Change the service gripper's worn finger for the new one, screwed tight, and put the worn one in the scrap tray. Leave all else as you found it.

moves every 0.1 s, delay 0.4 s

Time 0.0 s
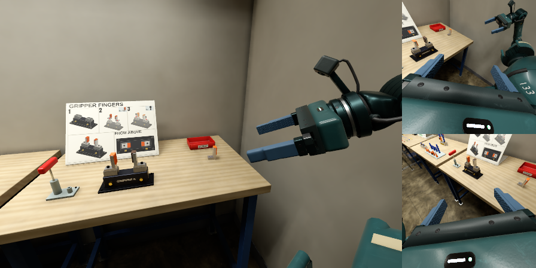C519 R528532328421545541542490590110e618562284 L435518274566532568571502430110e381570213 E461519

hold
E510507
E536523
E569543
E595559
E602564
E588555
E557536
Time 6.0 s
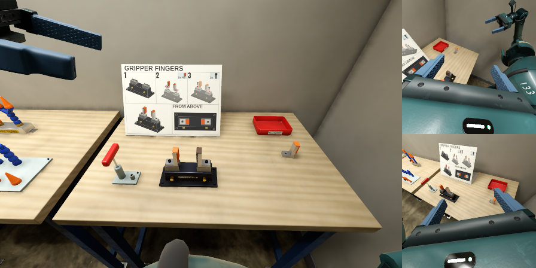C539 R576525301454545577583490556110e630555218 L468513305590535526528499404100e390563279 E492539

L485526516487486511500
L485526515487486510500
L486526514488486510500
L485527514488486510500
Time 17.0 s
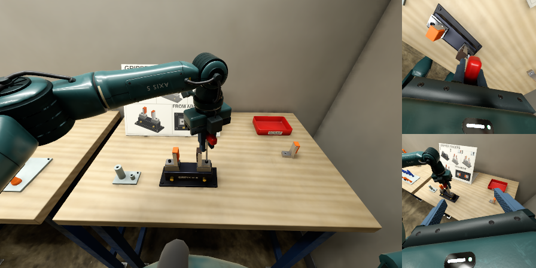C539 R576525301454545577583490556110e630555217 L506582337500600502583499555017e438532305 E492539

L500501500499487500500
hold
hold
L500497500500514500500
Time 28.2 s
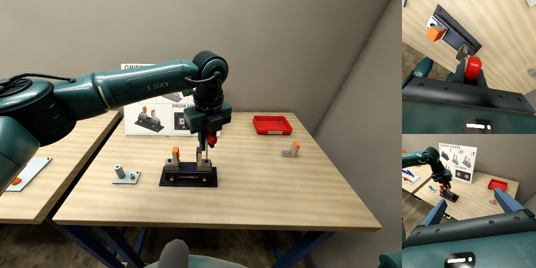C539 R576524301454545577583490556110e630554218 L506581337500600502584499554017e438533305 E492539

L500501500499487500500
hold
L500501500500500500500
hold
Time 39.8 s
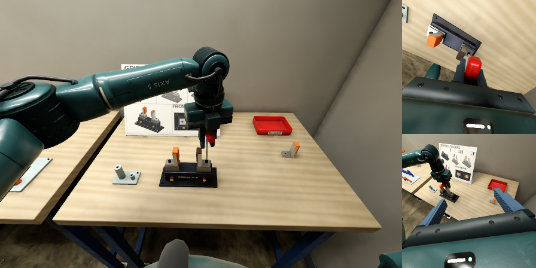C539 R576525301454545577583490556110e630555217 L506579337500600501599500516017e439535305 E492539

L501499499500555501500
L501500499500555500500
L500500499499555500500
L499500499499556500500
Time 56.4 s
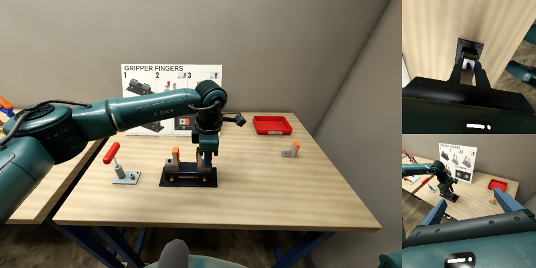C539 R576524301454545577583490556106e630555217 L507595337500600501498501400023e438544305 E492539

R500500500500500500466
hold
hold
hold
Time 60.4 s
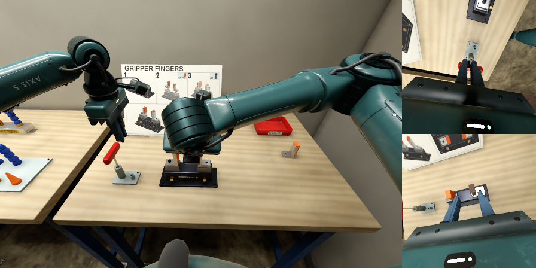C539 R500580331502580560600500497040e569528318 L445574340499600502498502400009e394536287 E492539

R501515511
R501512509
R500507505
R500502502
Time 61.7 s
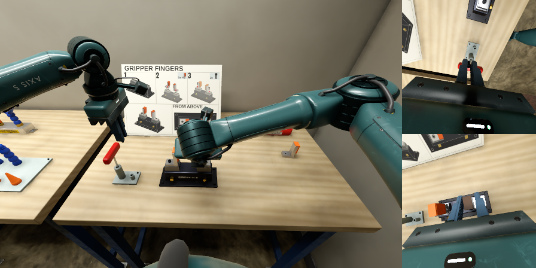C539 R502594341502579561600499498022e573537318 L445574340499600502498502400009e394536287 E492539

R500494500
R501486500
R502479500
R509479508
R522485519500501500500e524491493
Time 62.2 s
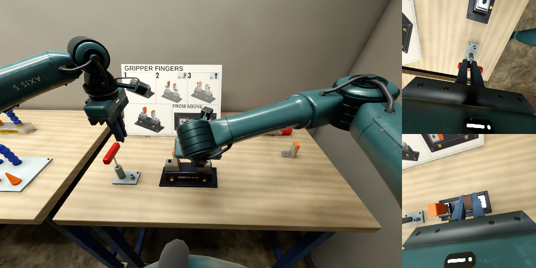C539 R502593341502580561600499498016e573537318 L445574340499600502498502400009e394536287 E492539

R533492528500502500500e535493489
R539499533500502500500e537499487
R540502534500502500500e536504486
R541502535500502500500e534503485
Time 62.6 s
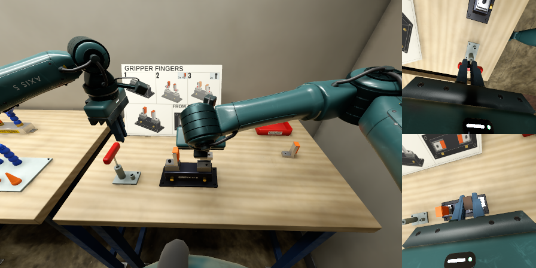C539 R505585343503579561600499498016e575533318 L445574340500600502498502400009e394536287 E492539

R542502535501502500500
R541502534501502500500
R541503533500503500500
R542502535
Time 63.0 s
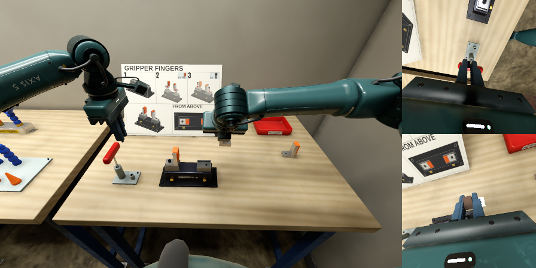C539 R521585357504580560600499495016e590532312 L445574340500600502498502400009e394536287 E492539

R541502535500502501500
R541503534500502501500e512501491
R541502534501503500500
R540501533
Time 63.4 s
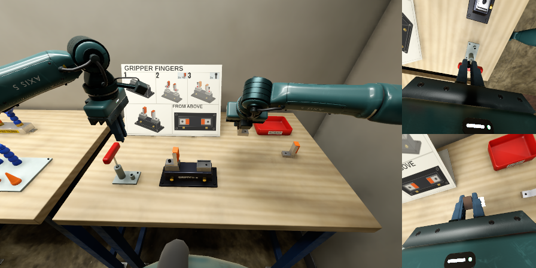C539 R539586371506580560600499491016e601534306 L445574340499600502498502400009e394536287 E492539

R540503534500502500500
R540503534500502501500
R538502532500502500500
R536502530500502500500
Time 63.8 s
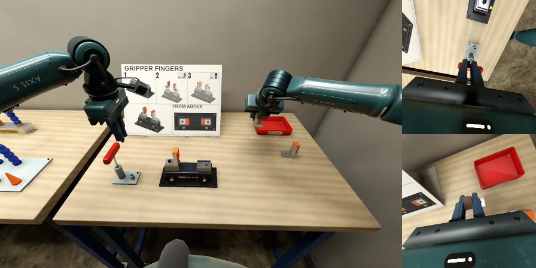C539 R560587388508580560599499488016e607536302 L445574340499600502498502400009e394536287 E492539

R530505526501502500500
R525512521
R516518514500501500500
R507522506
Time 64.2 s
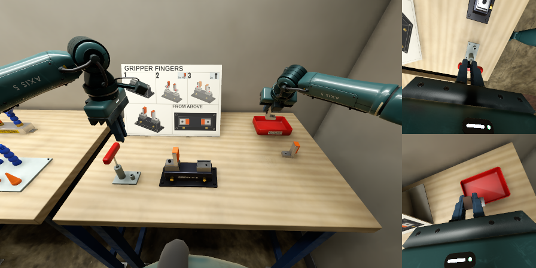C539 R575588400509580559599500485016e606538303 L445574340499600502498502400009e394536287 E492539

R500518501
hold
R500501500
R500500500
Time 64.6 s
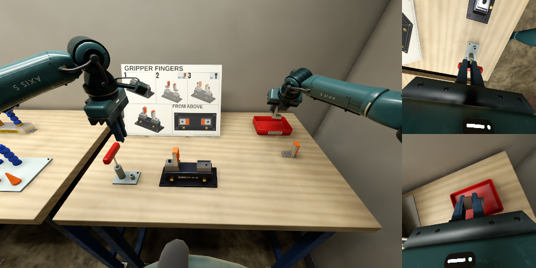C539 R584595408510580559599500483016e602542306 L445574340499600502498502400009e394536287 E492539

hold
R500506499e500498500
R502515498
R502521498
R502521499500501500500
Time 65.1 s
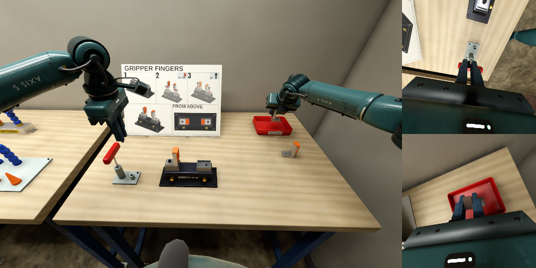C539 R584598408510580559599500483016e602543306 L445574340499600502498502400009e394536287 E492539

R501517500
R500513500
R500509500
hold
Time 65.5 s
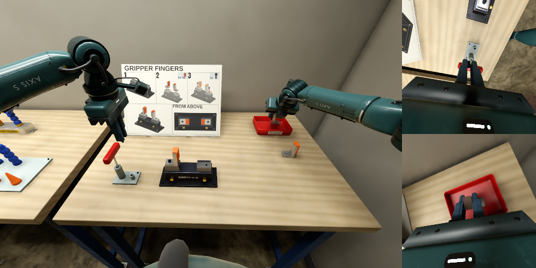C539 R585603408510580559599500483016e602544306 L445574340499600502498502400009e394536287 E492539

hold
hold
R500503499500500501532
hold
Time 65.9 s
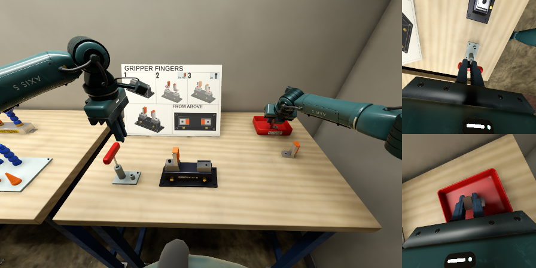C539 R585609408511580559598500483016e601547307 L445574340499600502498502400009e394536287 E492539

hold
hold
hold
hold
R500493499
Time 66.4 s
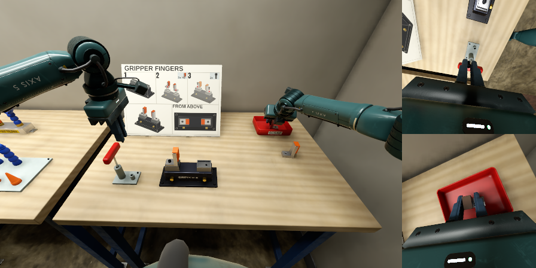C539 R585610408510580559598500483028e601547306 L445574340499600502498502400009e394536287 E492539

R499480498
R499467495500501500500
R499458491499503500500
R500460486499509501500
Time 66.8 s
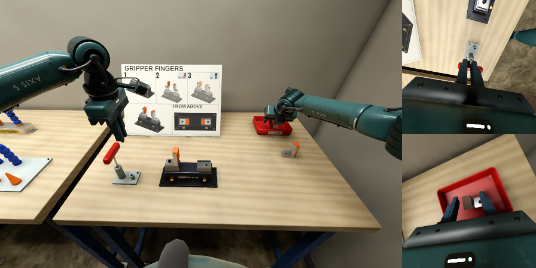C539 R585610408510580559598500483048e601547306 L445574340499600502498502400009e394536287 E492539

R501472479498519502500
R501486475497526502500
R501494474497528502500
R501499474497528503500e495493504
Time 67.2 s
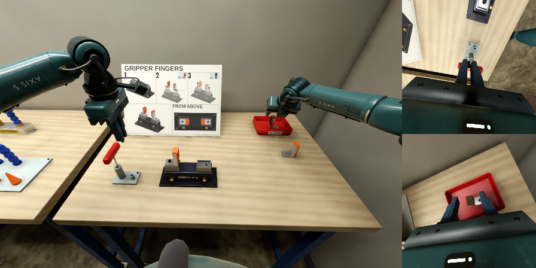C539 R585597405511580559598500480048e604542304 L445574340499600502498502400009e394536287 E492539

R501500473497529503500
R501501473497529503500
R499501473497528503500
R499501472497529502500
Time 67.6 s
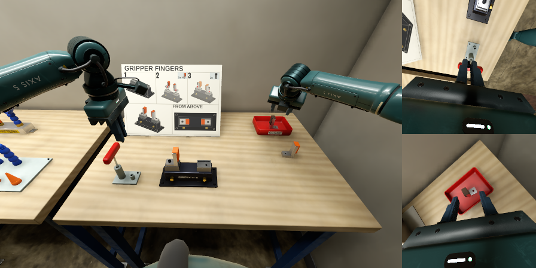C539 R585589395527582550586503449048e606537303 L445574340499600502498502400009e394536287 E492539

R499500473497528502500
R499500473497528503500
R498500472497528503500
R498502473497528503500
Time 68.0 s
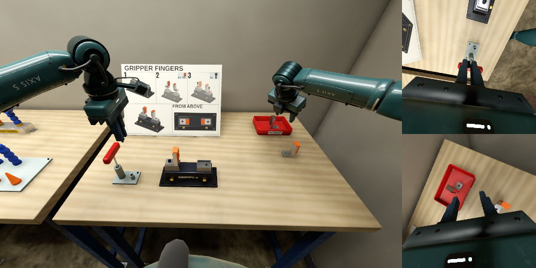C539 R585589382542585530553504415048e603536305 L445574340499600502498502400009e394536287 E492539

R498505473497528503500
R498511479498522502500
R499516489499512501500
R500515496
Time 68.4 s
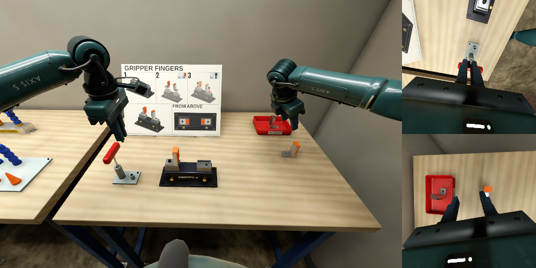C539 R585588370547588508513502401048e602536306 L445574340499600502498502400009e394536287 E492539

R500508499499501500500
hold
hold
hold
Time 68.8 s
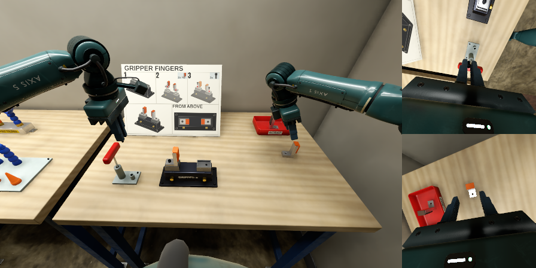C539 R584593363545589494487501401048e602539306 L445574340499600502498502400009e394536287 E492539

R506508499500499500500e503499498
R511517497500498500500
R513522497
R513523498501499500500
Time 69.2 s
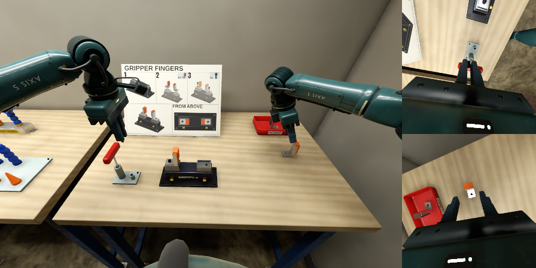C539 R584595363545589493486500401048e602539306 L445574340499600502498502400009e394536287 E492539

R512521499
R510519498
R508516499
R506513499
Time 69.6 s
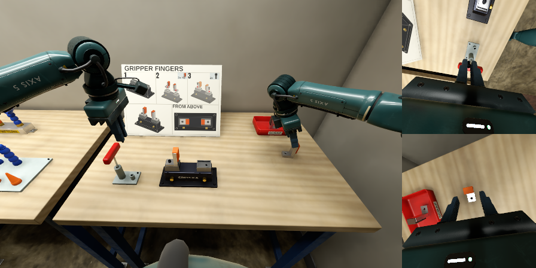C539 R587601362545589494488499401048e604541305 L445574340499600502498502400009e394536287 E492539

R503507500
R501502500
hold
hold
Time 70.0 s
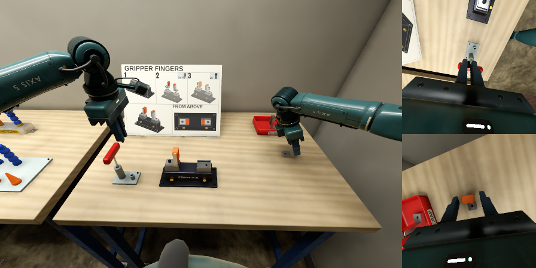C539 R592609361545589495488500401048e606544303 L445575340499600502498502400009e394536287 E492539

R500500500500500500460
R500500500500500500460
R500500500500500500460
R500500500500500500464
hold
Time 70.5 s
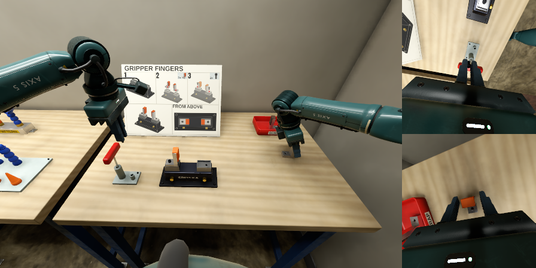C539 R593611361545589495488500401048e606545303 L445574340499600502498502400009e394536287 E492539

hold
R500498500
R500489500
R500477500
